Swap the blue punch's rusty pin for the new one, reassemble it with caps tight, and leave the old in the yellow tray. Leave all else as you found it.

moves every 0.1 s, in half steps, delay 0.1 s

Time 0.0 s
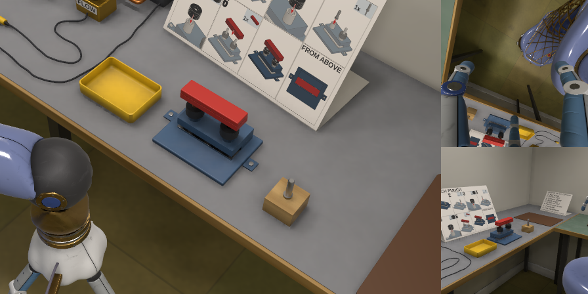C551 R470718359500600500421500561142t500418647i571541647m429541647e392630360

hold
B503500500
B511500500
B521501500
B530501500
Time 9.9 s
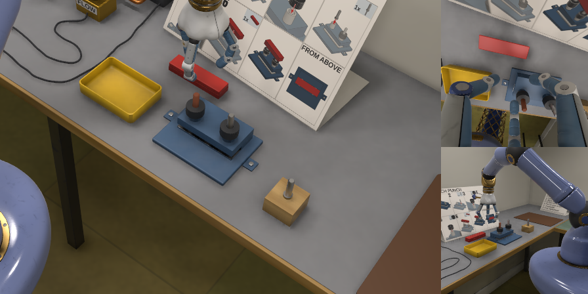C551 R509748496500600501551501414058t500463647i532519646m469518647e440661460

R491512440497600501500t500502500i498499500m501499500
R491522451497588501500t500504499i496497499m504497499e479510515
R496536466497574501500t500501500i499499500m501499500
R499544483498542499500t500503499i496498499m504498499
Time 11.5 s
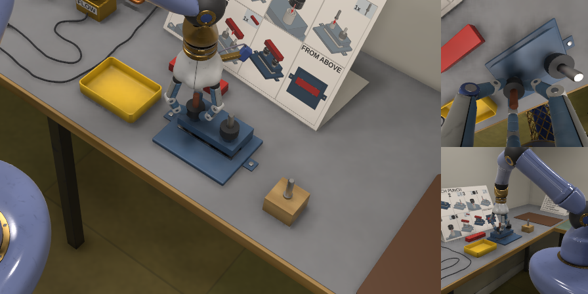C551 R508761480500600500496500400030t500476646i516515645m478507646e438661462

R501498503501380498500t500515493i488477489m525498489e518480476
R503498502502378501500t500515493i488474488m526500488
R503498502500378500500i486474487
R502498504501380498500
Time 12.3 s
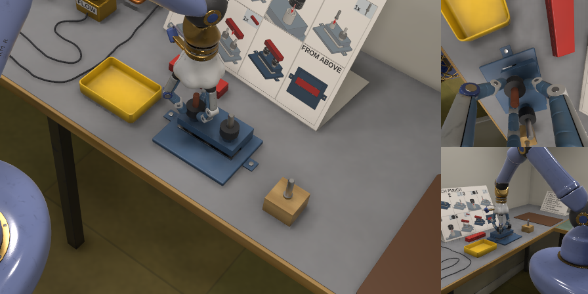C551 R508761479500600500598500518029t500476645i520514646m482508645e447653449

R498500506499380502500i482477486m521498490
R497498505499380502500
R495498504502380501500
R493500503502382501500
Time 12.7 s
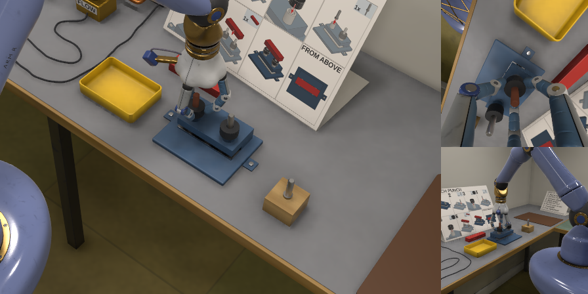C551 R509761480501600499546500589029t500476645i521513646m484509645e452652444

R493500500500382500500m519497491
R493500500497380501500
R494500498499380502500
R493500496499380502500e516496479
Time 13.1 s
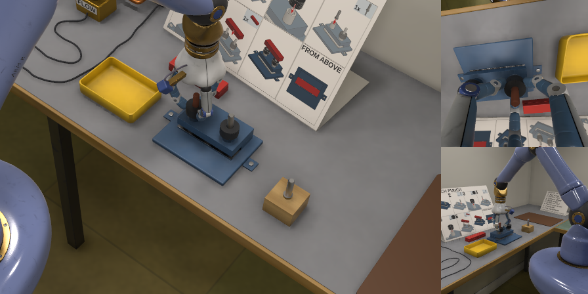C551 R509761481501600500460500592029t500476645i522512646m485510645e457651439

R494498494500380500500e513496480
R495498492500380500500t500512495i482486490m513496494
R498500492500382500500t500504498i494494497m505499498
R498500492500398500500t500499500i501500500m500501500
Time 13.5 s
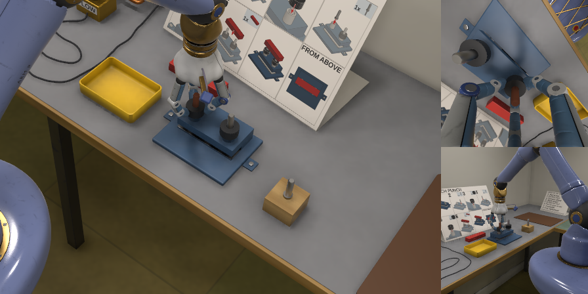C551 R508761481500600501403500525029t500476645i522512646m485510645e460651434

R500500493500480500500i502499500m500501500
R502500494500570500500t500498500i503499500m500502499
R502500497500614500500t500498500i503500500m500501499
R503500499499622502500t500496500i503502500m499500499
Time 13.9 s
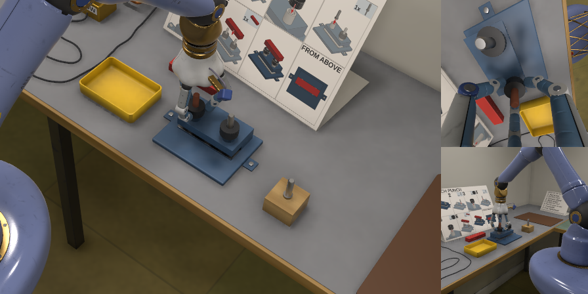C551 R508760480500600501400500508034t500474646i523513646m481512646e461650433

R503500499499620502500m498499499
R501500498500620500500t500499500i502501500m499499499
R498500499498620499500t500501500
R500500500500618500500e475504531
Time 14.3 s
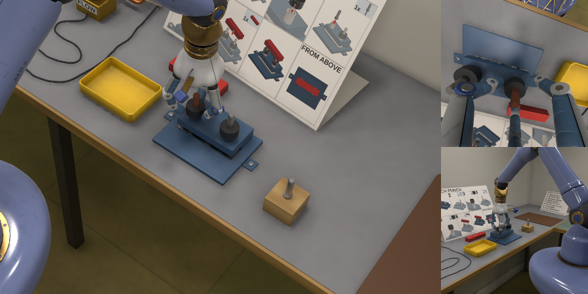C551 R508761480500600501445500583040t500471646i526515646m479513645e457650437

R502500501500618500500
R500498500500620500500
R501500498500620500500t500499500m496502501
R501500498500618500500t500498501i500501500m495502502
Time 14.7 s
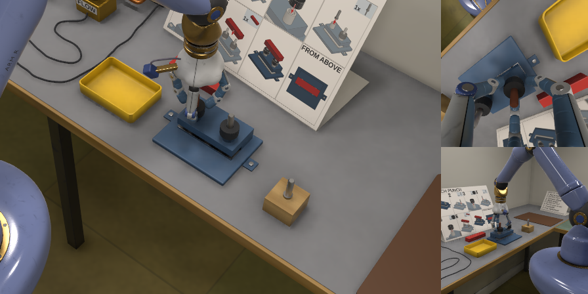C551 R508760480500600500531500595039t500472646i527515646m479513644e452651444

R500500500500618500500m495502502
R500500500500618500500t500498501
R498500499500620500500
R500500500500620500500m499501500
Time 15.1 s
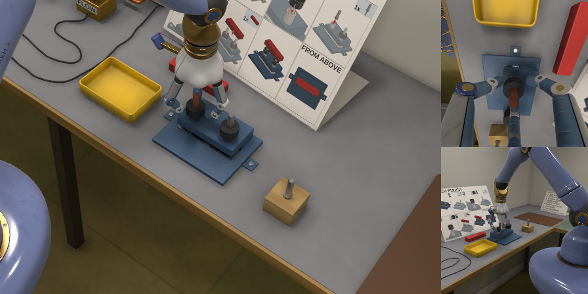C551 R508761480500600500593500536044t500470647i527515646m475515646e448653449

R499500502500620500500e475516531
R500500500500618500500
R500500500500618500500
R501500498500620500500t500503500i498499500m502499500
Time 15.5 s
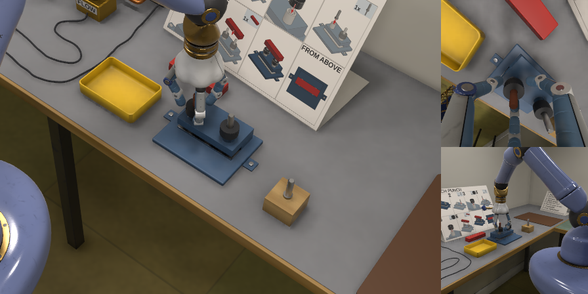C551 R508761481500600500586500449045t500470647i527515646m474515646e443656455

R500500500500620500500t500509500i493496500m507496500
R498500499500610500500t500506500i495497500m505497500
R498500499500568500500t500506498i493496498m507495498
R500500500500524500500t500512495i485492493m515491493
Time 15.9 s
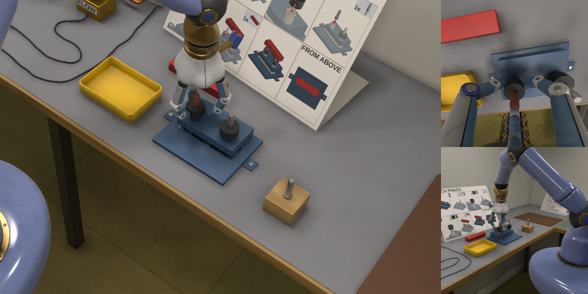C551 R508761480499600500516500401035t500475647i522513647m478514647e439660460

Rt500516492i480489489m520488489e496506507
Rt500515493i482490490
Rt500516493i482489490m520488489
hold
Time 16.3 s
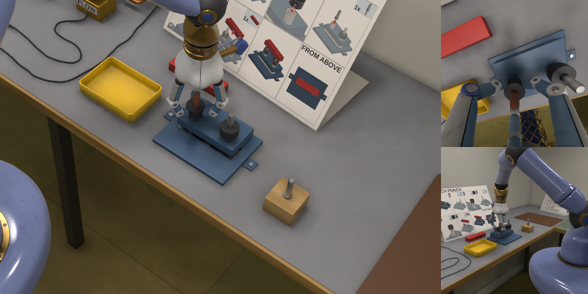C551 R508761480499600500505500400029t500478645i519511645m480512646e438661461

R500498500i482489490
R500498500500474500500t500517492i480488489m522487488
R500498500500426500500
R500498500500392500500
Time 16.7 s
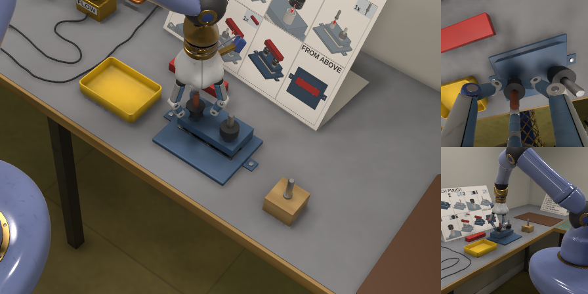C551 R508761480499600500520500402029t500478646i519511645m480512646e438661461

R500498500500382500500
R500498500500380500500
R500498500500380500500
R501498498500380500500
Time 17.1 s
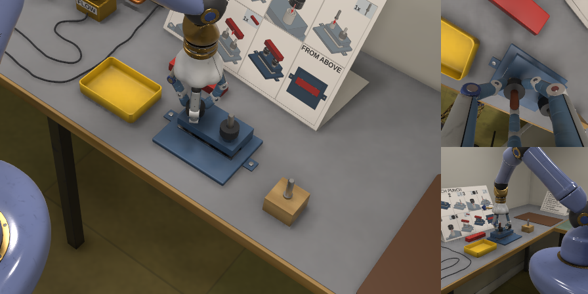C551 R508761480500600499588500453029t500478646i519511645m480512646e443656455

R501498498502380501500
R501498498502382501500e518488476
R500498500500382500500
R500498500500380500500
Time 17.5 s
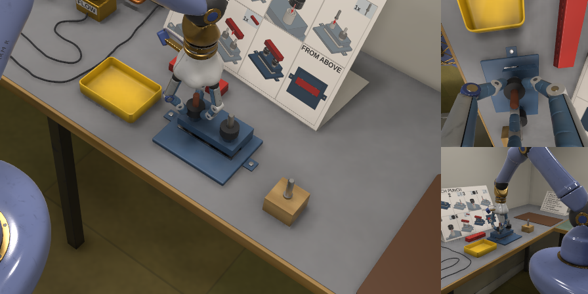C551 R508761480500600500592500540029t500478646i519511645m481512645e448653449

R500498500500380500500
R502498501500380500500
R502498501500380500500
R503500499500382500500
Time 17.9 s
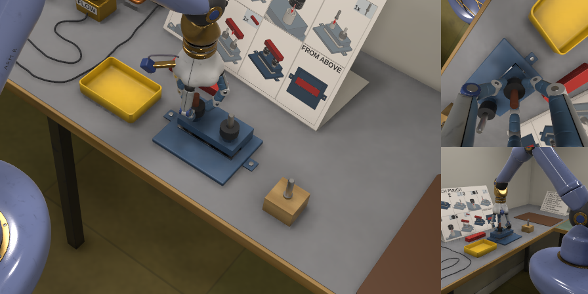C551 R508761480500600500525500597029t500478646i520511645m481512645e452651444

R503500499500382500500
R502500501500380500500
R500500500500382500500
R500500500500382500500e517500480
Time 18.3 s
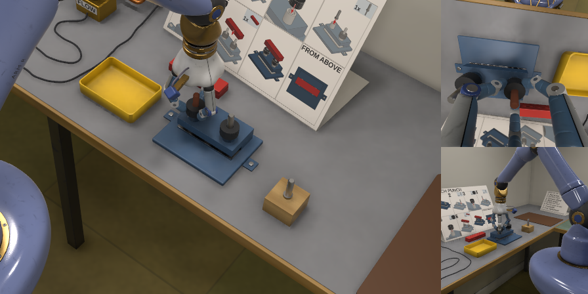C551 R508761480501600500441500580029t500478646i520511645m481512645e457650438

R500500500499380502500
R500500500500380500500t500509497i489494495m511493495
R500500500500380500500t500501500i500499500m501500500
R500500500500434500500t500499500i501500500m499500500
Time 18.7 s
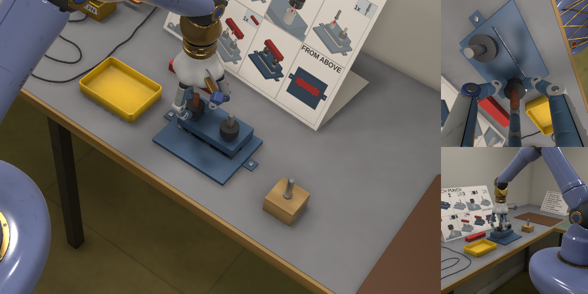C551 R508760480500600500400500504030t500477646i520511645m480512646e461650433

R502502501500530500500t500499500i501500500m499501500
R500502500500596500500t500498500i501500500m499501500
R500500500500618500500t500497500i502501500m498501500
R500496500500620500500t500494500i504504500m495502500
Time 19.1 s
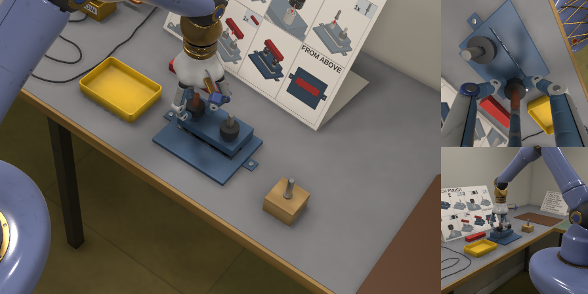C551 R508761480500600500405500530035t500475646i523511646m479514646e461651433

R500496500500620500500i504504500e474500529
R500498500500620500500
R500500500500620500500
R501500498500620500500
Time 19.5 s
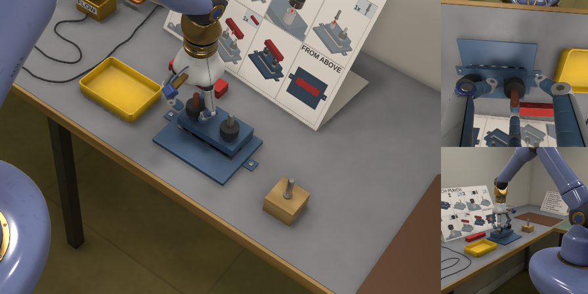C551 R508760480500600500465500594045t500470646i527515646m474516646e456651439

R500500500500618500500m499500500
R500500500500618500500i500500501
R501500498500618500500
R501500498500618500500
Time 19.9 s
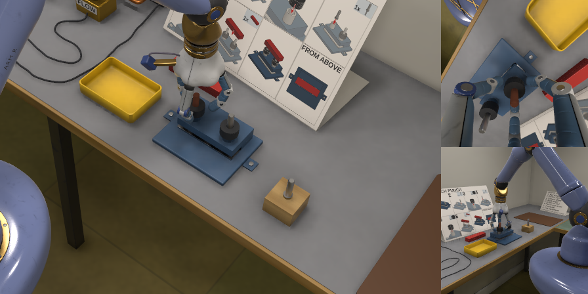C551 R508760480500600500551500586046t500470646i527516646m473516646e452651444

R498500499500620500500e475510531
R497500501500620500500
R499500502500620500500
R500500500500618500500
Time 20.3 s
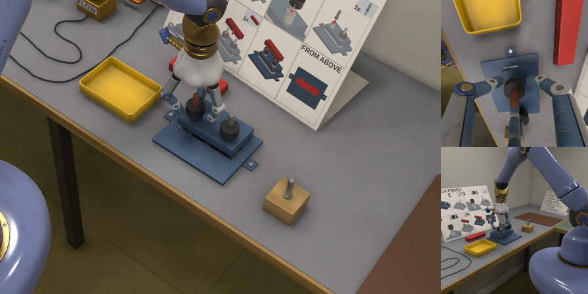C551 R508760480500600500599500514046t500470646i527516647m473516646e447653450

R500500500500618500500
R500502500500618500500
R500500500498620499500
R499500502498620499500t500504501i495497500m504497501e474524533
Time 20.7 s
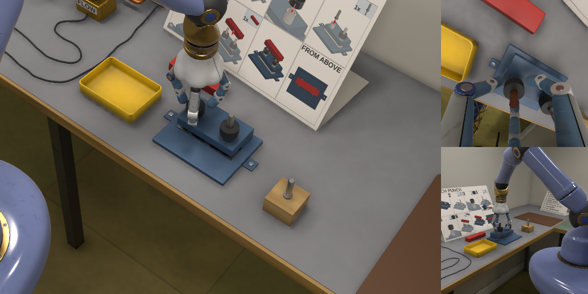C551 R508761480499600500572500431046t500470646i527516647m473516646e443656455

R499500502500618500500t500510501i490494500m509495501
R500500500500592500500t500511500m510494500
R501500498500544500500t500505498i492496497m507496497
Rt500511495i484492492m514491492
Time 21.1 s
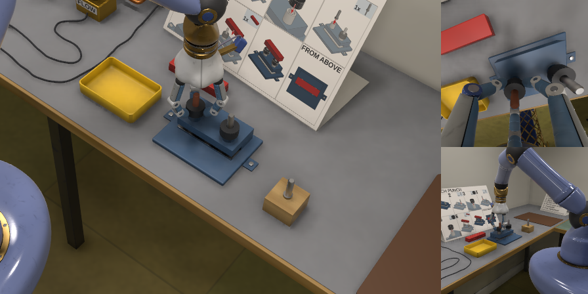C551 R508760480499600500506500400032t500477647i521511648m479513648e438661461

Rt500516492i478489487m520488488
Rt500513494i482491491m517490491
Rm516490492
hold
R500496500
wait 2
R500496500500452500500t500515493i480489489m520488489
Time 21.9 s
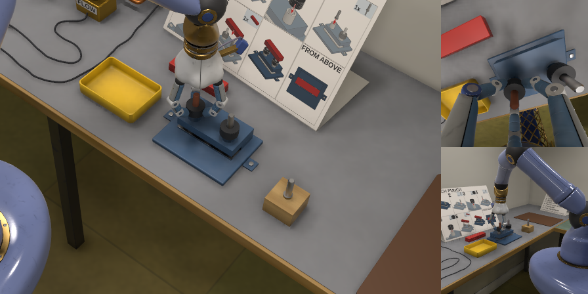C551 R508761480499600500505500400029t500478646i520511646m480512646e438661461

R501496498500402500500t500513494i482491491m518490491
R501496498500382500500i482490491
R501496498500380500500t500515493i480489489m521489489e517480473
R499496497500380500500t500518492i478487488m523488488
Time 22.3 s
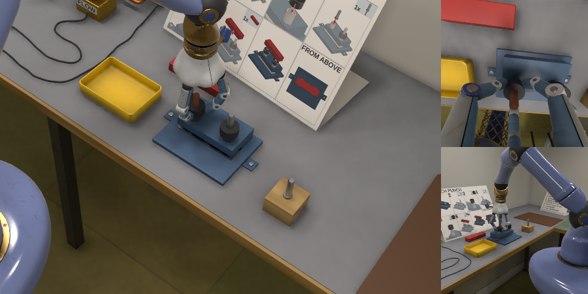C551 R508761481500600499559500420029t500478646i519511646m479511646e441658457

R501496498500380500500i477487487m524488487
R501496498502382501500t500519491
R501496498502382501500
R501496498500380500500
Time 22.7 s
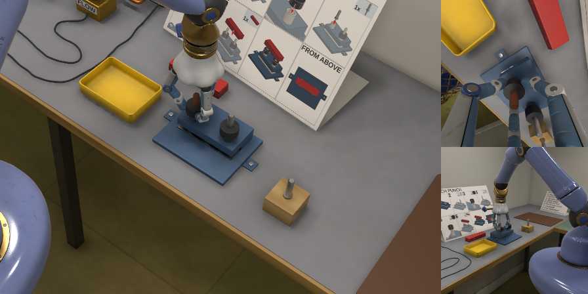C551 R508761480500600500600500496029t500477646i519510646m480511646e446654451

R502496497500380500500e517490478
R503496499500382500500
R503496499500382500500
R503496499500380500500
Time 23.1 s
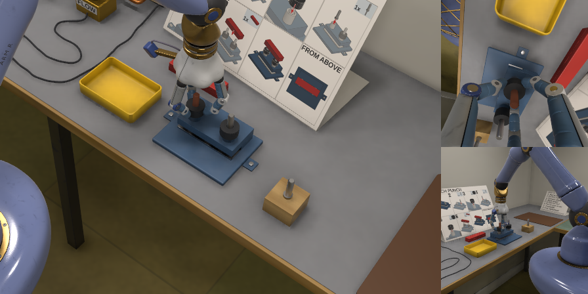C551 R508761480500600500565500576029t500477646i520510646m480511646e450652446

R503496499500380500500
R503496499500380500500
R503496499500380500500
R503496499500380500500
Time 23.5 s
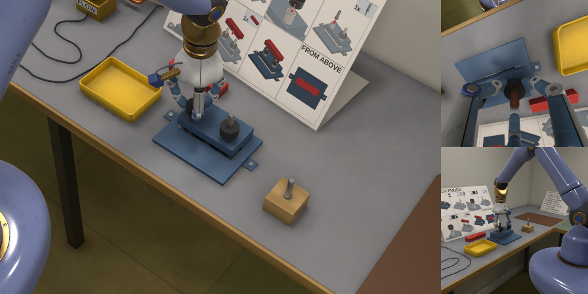C551 R508760480500600500481500598029t500478646i520510646m481511646e455651440

R502496501500382500500
R502496501500382500500i476487485m522486487
R502496501500380500500t500514494i481490490m517489491e516500479
R502496501502380501500t500505498i493496497m506496497
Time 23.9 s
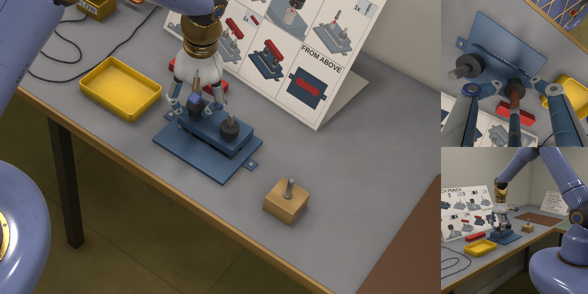C551 R508760480500600500412500547029t500478646i520511647m481512646e460650435

R502496501502396501500t500499500i501500500m500501500
R502496501501480498500t500499500i501500500m499501500
R500498500501570498500t500498500i501500500
R500500500500612500500t500497500i501500500m499500500
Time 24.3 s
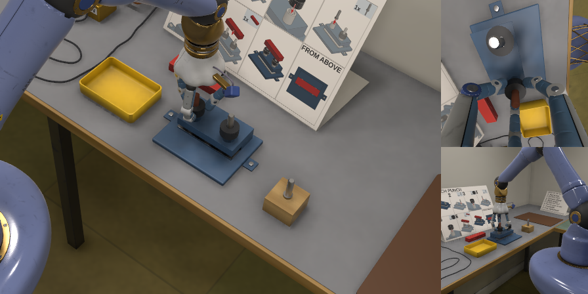C551 R509760480500600500401500490033t500477646i522513647m479514647e462651432

R500500500499620502500t500494500i504503499m495502499
R500500500500620500500t500494500i505504499m494502500
R498500499500620500500i504504499m496502500
R498500499500620500500i502502500e476502530
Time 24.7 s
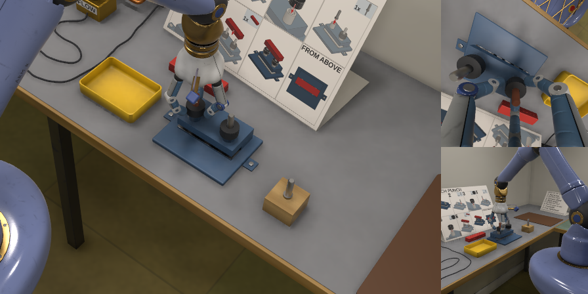C551 R509760480500600500427500569042t500472646i526514647m475515646e458650436

R500500500500618500500m499500500
R501500503500618500500t500499500i499500500
R500500500500618500500
R500500500500618500500
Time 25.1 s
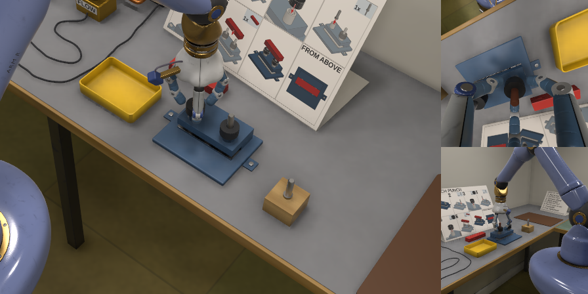C551 R508760480500600500509500600046t500470646i528516646m473515646e453651442

R498500499500620500500
R499500497500620500500
R498500499500618500500e476512530
R500498500500618500500
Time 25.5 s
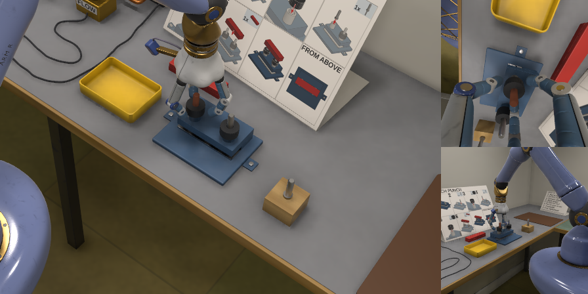C551 R508760480500600500583500555046t500469646i527516646m473515646e449652447

R502498501500620500500
R500498500500620500500
R500500500500620500500
R500500500500618500500
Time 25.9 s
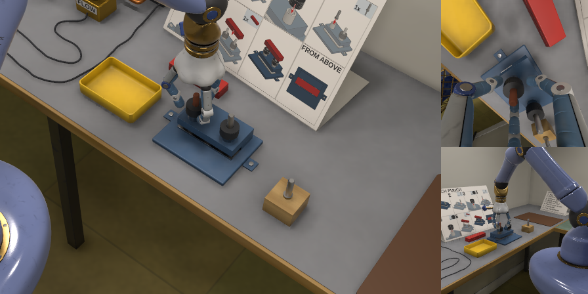C551 R508760480500600500595500469046t500469646i527516646m473515646e444655453

R500500500500618500500
R500500500500618500500e475522531
R500500500500620500500t500502500i498498500m502499500
R500500500500620500500t500507500i493496500m507496500
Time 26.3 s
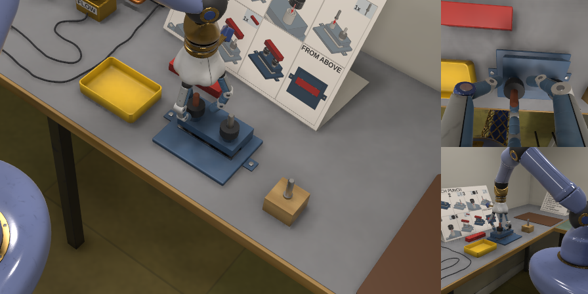C551 R508760480499600500536500407046t500469646i527516646m473515646e440659459

R501500498498610499500t500511500i490494500m510494500
R498502499498568499500t500501500i498499500m502499500
R500500500500524500500t500505498i492495496m509495496
R500500500t500511494i485491491m516489490
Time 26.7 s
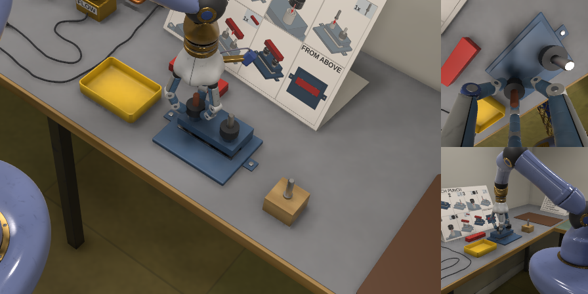C551 R509760480500600500463500407033t500476647i521512647m478513647e436663464

R500500500500500500500i484491492m517489491
hold
R500498500500492500500t500509497i486493494m515491493
R502498501500450500500
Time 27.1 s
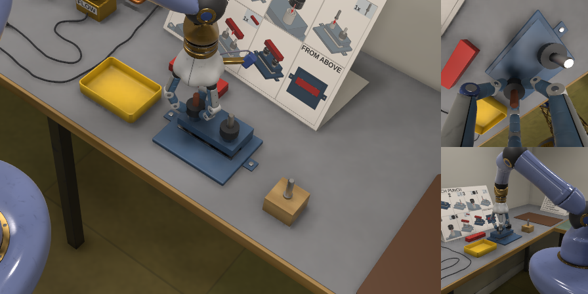C551 R508760480500600500461500408030t500477645i519511645m480512646e436663464

R502498501500404500500
R500498500500384500500t500510496i486491493m517491492e515478476
R500498500500382500500t500512495i484490491m520490490
R500498500500380500500t500514493i482489489m522489488
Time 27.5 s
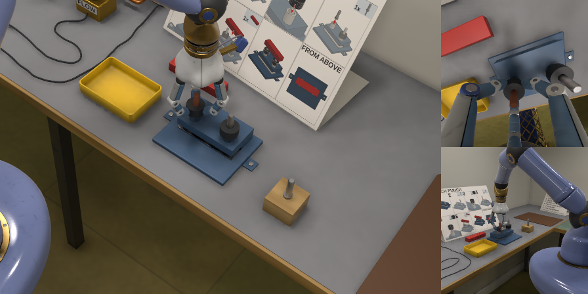C551 R508760480500600500519500402030t500477645i519511645m479512646e439660460

R500498500500380500500t500515493i481489489
R501498498500380500500m522488488
R501498498500380500500
R501498498500380500500e521488475
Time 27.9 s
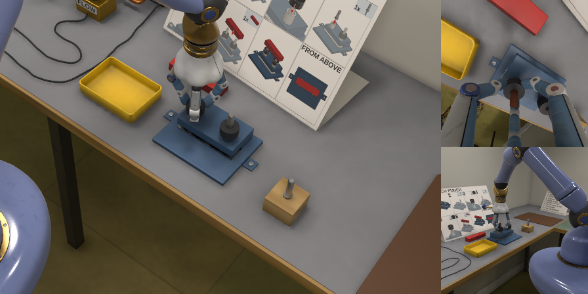C551 R508760481500600499589500454029t500477645i519510645m480512646e443656454

R501498498500382500500
R501498498500382500500
R501498498499380502500
R501498498499380502500
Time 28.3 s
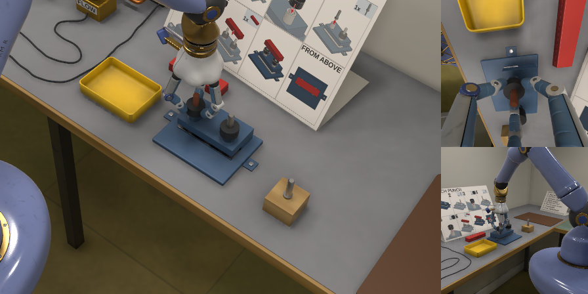C551 R508760480501600500592500540029t500477645i519510645m480512645e448653448

R503498499500382500500
R503498499502382501500
R503498499500380500500e519496479
R503498499500380500500
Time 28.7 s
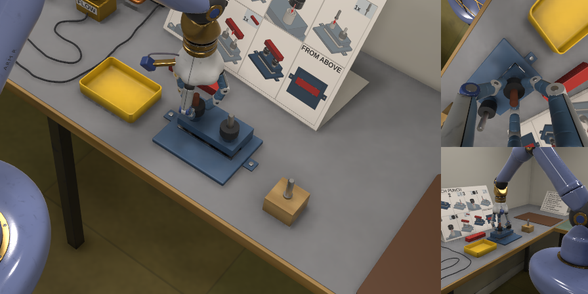C551 R508760480500600500526500597029t500477645i520510645m481512645e453651442

R503498499500382500500i479491489m519489489
R503498499500382500500
R501496498500380500500
R502496501500380500500
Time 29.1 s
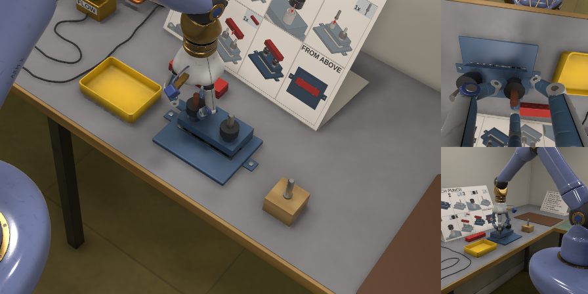C551 R508760480500600500441500581029t500477645i520510645m481512645e457650438

R502496501500380500500
R502496501500382500500
R502496501502390501500e516500482
R502498501502430501500i479490488m520487488
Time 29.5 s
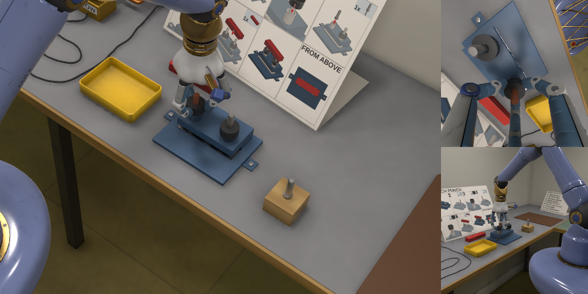C551 R508759480500600500400500504029t500478645i520511645m481513645e461650432

hold
R500500500500498500500
hold
R502498501
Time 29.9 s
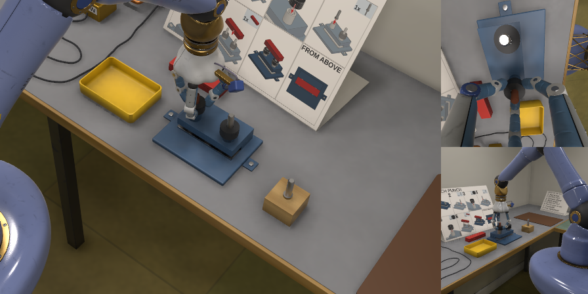C551 R508758480500600500404500473029t500478645i519511645m481512645e462650431

R500482500t500514493i480490489m519488489
R501462498
R499442494t500511495i484493492m516490492
R507432493500502500500t500508497i488495495m512492494
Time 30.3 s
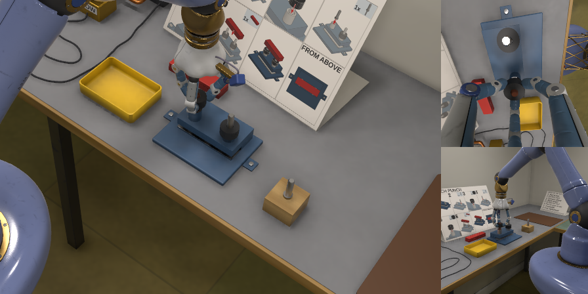C551 R509753480500600501404500473029t500478645i519511645m480512646e461648429

R536446485500508500500t500509496i487494494m513492493
R570470476499512502500t500511495i485493493m516491492
R592496469499512502500t500513494i483492491m518490490
R597514465500512500500t500511495i485493493m516491492
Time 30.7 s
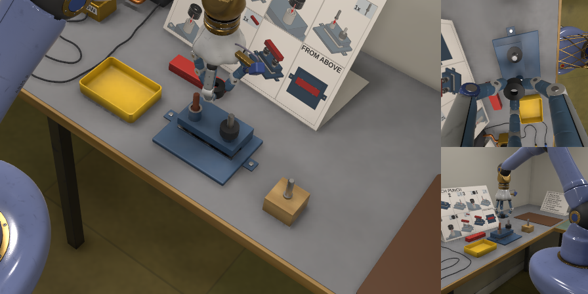C551 R519743476500600500402500479029t500477645i519511645m480512646e461647426

R597526465500512500500t500512495i483492492m518490491
R598534466500512500500t500513494i482491491m519489490
R596542466499512497500
R589550472499510497500
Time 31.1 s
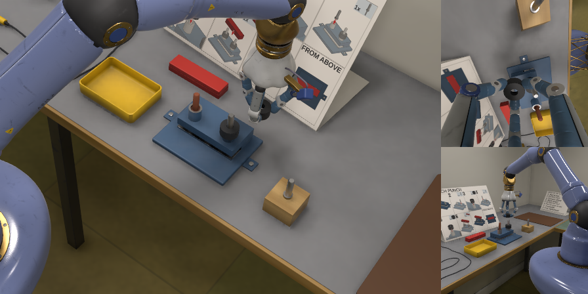C551 R540749469499600500401499487029t500478645i519511645m480512645e474658427

R577564476501512498500
R565576477501512498500
R542576482501510498500
R522570488499508497500
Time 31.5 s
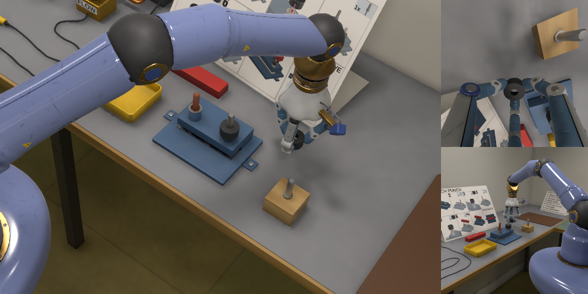C551 R556763463499600500400499496029t500478645i519511645m480512645e486675427

R509556497
R502540501501502498500t500510496i487493494m514492493
R501522503t500503499i495498498m505497498
R501510503t500499500i501500500m499500500
